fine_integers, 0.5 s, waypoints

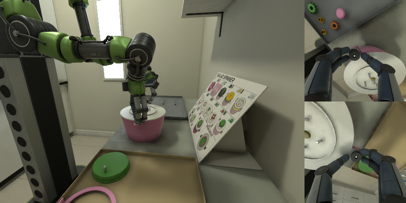R 557 -137 132, 4 -4 -100, 64 -77 5, 27, tips 0 -23 145, 12 21 146, -12 21 146. L 525 89 131, -4 2 -100, 87 -48 -5, 26, tips 0 22 145, 12 -21 147, -12 -22 147. Base. Camera 727 -580 336, -24 93 -29, 97 25 -1
55743,-13747,13234,29053,10539,295,2707,0,-2282,14498,1152,2137,14632,-1151,2132,14648,52509,8938,13122,-26711,-15782,425,2626,0,2204,14550,1152,-2106,14697,-1152,-2158,14682,0,0,0

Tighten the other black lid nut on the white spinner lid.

55845,-13645,13226,30647,3113,134,1179,0,-1140,14199,1151,1151,14387,-1152,1085,14424,52475,8891,13067,-29660,-8825,288,103,0,261,13872,1152,-443,14216,-1151,-564,14195,13,-12,-1
